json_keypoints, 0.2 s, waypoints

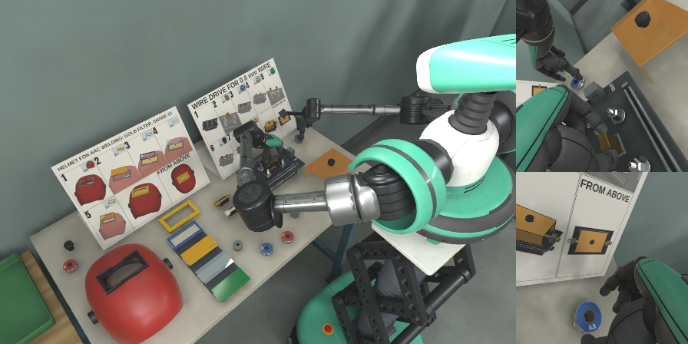R 588 -83 40, 0 1 -100, 83 -55 0, 34, tips 15 14 124, 15 81 126, 6 44 74, -10 40 66, -22 39 60. L 499 133 85, 3 -1 -100, -11 99 -1, 10, tips 15 -29 124, 15 -63 125, 7 -45 63, -10 -43 56, -22 -42 51. Base. Camera -219 730 1032, 55 -41 -73, -60 -80 0
{"right": {"points": [588.1, -83.6, 160.1, 565.6, -68.2, 40.2, 610.4, -97.8, 40.0], "thumb": [15.2, 13.9, 124.3], "index": [15.3, 81.5, 125.7], "middle": [6.2, 43.7, 74.3], "ring": [-9.7, 40.2, 66.4], "little": [-21.6, 38.8, 59.7]}, "left": {"points": [495.0, 133.5, 204.9, 497.1, 147.5, 84.8, 500.4, 117.7, 85.2], "thumb": [15.1, -29.2, 124.0], "index": [15.2, -63.4, 125.5], "middle": [6.6, -45.0, 62.7], "ring": [-10.0, -42.8, 56.1], "little": [-22.1, -41.5, 50.8]}, "base": [0.0, 0.0, 0.000]}

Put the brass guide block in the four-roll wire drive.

{"right": {"points": [590.3, -84.2, 142.7, 573.5, -72.3, 22.8, 607.3, -94.6, 22.7], "thumb": [15.2, 22.9, 124.3], "index": [15.3, 69.5, 125.7], "middle": [6.3, 43.7, 74.4], "ring": [-9.8, 40.2, 65.5], "little": [-21.4, 38.8, 59.3]}, "left": {"points": [494.4, 134.3, 216.5, 496.5, 149.2, 96.4, 500.0, 117.4, 96.8], "thumb": [15.2, -27.9, 124.0], "index": [15.2, -64.4, 125.5], "middle": [6.6, -45.1, 62.6], "ring": [-10.2, -42.6, 56.0], "little": [-21.8, -41.5, 50.7]}, "base": [0.0, -0.1, 0.000]}
